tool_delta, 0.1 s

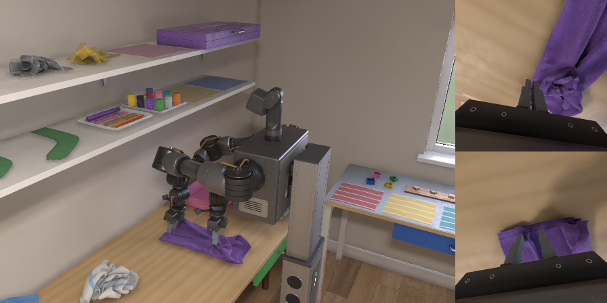R -254 1119 1717, -23 97 12, 49 0 87, 30. L -37 1057 1527, -5 99 -9, 33 10 94, 4. Base. Camera 1152, 1 38 92, 100 -2 0

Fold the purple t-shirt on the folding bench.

R501514498 L500500500500500500503 B500500500
